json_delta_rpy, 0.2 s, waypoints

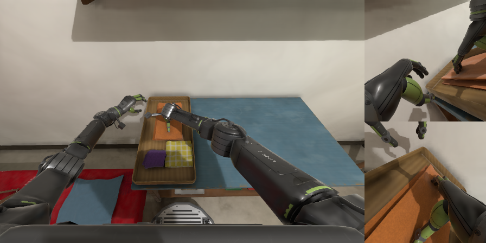R 612 92 769, 1 0 -100, 98 17 1, 96, tips 15 -37 105, 21 132 105, 4 131 107, -12 131 104, -31 125 83. L 671 243 842, 56 -44 -70, -55 43 -71, 50, tips 15 -15 125, 24 -79 125, 6 -79 125, -10 -40 67, -22 -39 59. Base. Head 0 51. Camera 99 2 1412, 62 0 -78, 0 -100 0

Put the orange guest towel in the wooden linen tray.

{"right": {"position": {"x": -1.4, "y": -0.6, "z": 15.5}, "rotation": {"roll": -0.4, "pitch": 0.4, "yaw": 0.0}, "thumb": {"thumb_x": 0.3, "thumb_y": -0.1, "thumb_z": 1.1}, "index": {"index_x": 0.0, "index_y": -2.4, "index_z": 2.6}, "middle": {"middle_x": 0.0, "middle_y": -0.6, "middle_z": 0.5}, "ring": {"ring_x": -0.1, "ring_y": -0.1, "ring_z": 0.1}, "little": {"little_x": 0.2, "little_y": 0.1, "little_z": -0.1}}, "left": {"position": {"x": 0.2, "y": 0.2, "z": -0.2}, "rotation": {"roll": 0.6, "pitch": 0.6, "yaw": 0.1}, "grip": 0.51, "thumb": {"thumb_x": -0.1, "thumb_y": 0.8, "thumb_z": 0.0}, "index": {"index_x": 0.0, "index_y": -0.2, "index_z": 0.0}, "middle": {"middle_x": 0.0, "middle_y": 0.7, "middle_z": 0.0}, "ring": {"ring_x": -0.1, "ring_y": 0.2, "ring_z": -0.8}, "little": {"little_x": 0.1, "little_y": 0.0, "little_z": -0.1}}, "base": {"forward": 0.0, "left": 1.0, "turn_left": 0.0}, "head": {"pan": 0.0, "tilt": -0.1}}
